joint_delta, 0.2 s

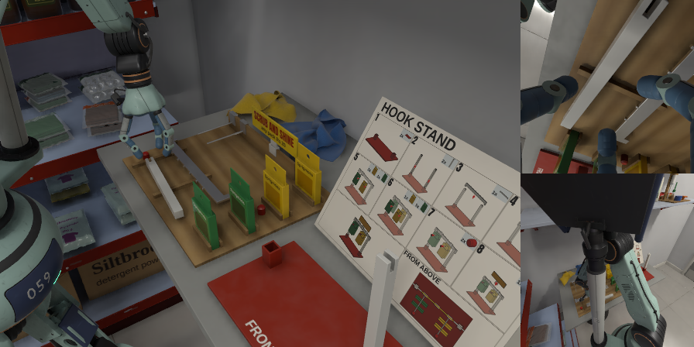R joints -71 26 122 -29 40 54, 150 346 108, 14 -17 -97, 74 67 -1, 56, tips 0 -36 147, 31 18 147, -31 18 147. Torso joints 280. Base. Camera 641 -471 672, -23 78 -58, 97 25 -4

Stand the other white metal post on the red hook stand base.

R499504499504492509499i500500499m500501500
